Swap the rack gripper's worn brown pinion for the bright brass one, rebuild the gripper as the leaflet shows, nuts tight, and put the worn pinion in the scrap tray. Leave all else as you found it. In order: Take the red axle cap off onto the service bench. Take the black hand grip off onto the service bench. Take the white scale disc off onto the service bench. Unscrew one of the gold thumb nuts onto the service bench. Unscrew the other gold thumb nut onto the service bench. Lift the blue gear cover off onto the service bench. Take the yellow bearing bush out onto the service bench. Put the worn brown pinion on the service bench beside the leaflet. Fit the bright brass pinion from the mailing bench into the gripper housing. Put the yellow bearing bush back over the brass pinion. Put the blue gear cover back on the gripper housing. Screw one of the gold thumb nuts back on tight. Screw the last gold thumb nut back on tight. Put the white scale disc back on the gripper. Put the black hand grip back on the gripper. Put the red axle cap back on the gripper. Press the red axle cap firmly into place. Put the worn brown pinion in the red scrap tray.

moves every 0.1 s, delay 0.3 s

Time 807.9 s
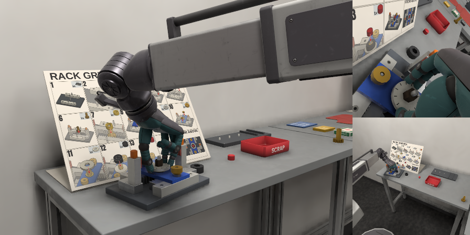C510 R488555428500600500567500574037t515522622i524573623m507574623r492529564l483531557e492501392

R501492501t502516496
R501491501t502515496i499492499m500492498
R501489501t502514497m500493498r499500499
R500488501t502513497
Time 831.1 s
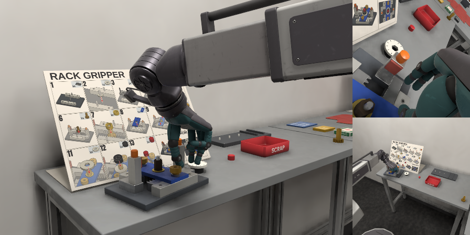C510 R502553429500600499569500572032t515528621i524574623m506575623r492531578l482533569e505499392

R508500486t495494501
R514500491t493496501
R517500498t491500500
R517500506t490505499
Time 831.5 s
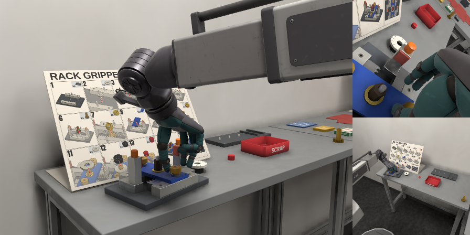C510 R498553424500600500569500572036t522523622i524574623m506575623r492531578l482533570e502500387

R513500513t492509498
R505500517t497512498
R497500518t502512499
R490499514t505510499
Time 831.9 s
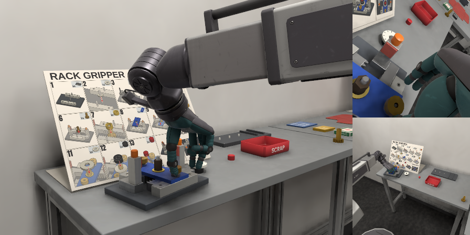C510 R504553422500600500569500572048t514511623i524574623m506575623r492531578l482533570e508499385

R485499509t509506500
R483500500t509500501
R485501493t508496502
R491501488t506492502
